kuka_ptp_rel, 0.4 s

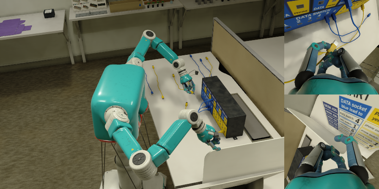R joints 65 78 -38 117 -112 82 53, 532 -336 1025, 64 0 -77, -77 0 -64, 0, tips 0 16 97, 19 0 123, 0 -15 74, -18 0 123. L joints 52 100 -70 123 -78 25 -22, 424 352 840, 43 -46 -78, 52 -58 63, 0, tips 0 -17 97, 13 0 121, 0 16 70, -11 0 120. Torso joints 358. Base. Camera 369 -1323 2014, -14 80 -58, 99 13 -7

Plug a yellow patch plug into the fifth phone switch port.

R: PTP_REL {A1 -0.06, A2 0.02, A3 0.00, A4 -0.05, A5 0.00, A6 -0.08, A7 -0.05}
L: PTP_REL {A1 6.10, A2 -10.96, A3 0.22, A4 5.72, A5 -37.96, A6 11.31, A7 50.82}
